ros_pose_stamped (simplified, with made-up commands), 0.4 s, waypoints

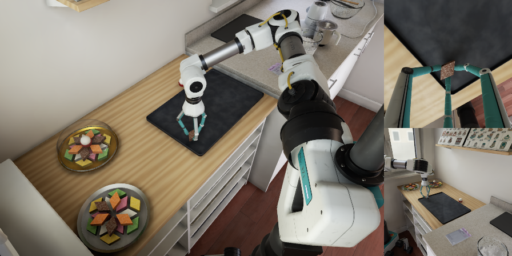R 329 -444 39, 0 -1 -100, -98 19 0, 33, tips 0 -26 199, 20 12 199, -17 10 199. Base. Camera 243 302 915, 8 -66 -74, -99 -12 0
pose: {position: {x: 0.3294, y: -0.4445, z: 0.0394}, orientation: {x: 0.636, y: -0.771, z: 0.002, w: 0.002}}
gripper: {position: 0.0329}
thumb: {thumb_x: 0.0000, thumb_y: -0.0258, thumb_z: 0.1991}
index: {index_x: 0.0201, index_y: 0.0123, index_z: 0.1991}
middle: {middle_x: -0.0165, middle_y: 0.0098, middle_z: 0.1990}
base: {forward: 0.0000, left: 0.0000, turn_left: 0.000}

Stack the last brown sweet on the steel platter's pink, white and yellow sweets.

pose: {position: {x: 0.3653, y: -0.3801, z: 0.0892}, orientation: {x: 0.603, y: -0.798, z: 0.001, w: -0.016}}
gripper: {position: 0.0178}
thumb: {thumb_x: 0.0000, thumb_y: -0.0184, thumb_z: 0.1972}
index: {index_x: 0.0138, index_y: 0.0041, index_z: 0.1970}
middle: {middle_x: -0.0133, middle_y: 0.0058, middle_z: 0.1979}
base: {forward: -0.0001, left: 0.0000, turn_left: 0.000}
